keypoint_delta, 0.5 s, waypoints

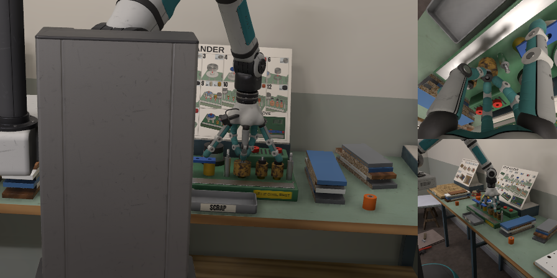R 124 577 1678, 0 100 0, 1 0 100, 18, tips 0 -17 146, 101 -33 139, 10 14 146, -10 14 146, -97 -31 142. Base. Camera 646, 2 31 95, 100 -5 0

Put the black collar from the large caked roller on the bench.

R505480495501500514501500484t500505498i499500501m498496498r503497498l496499497
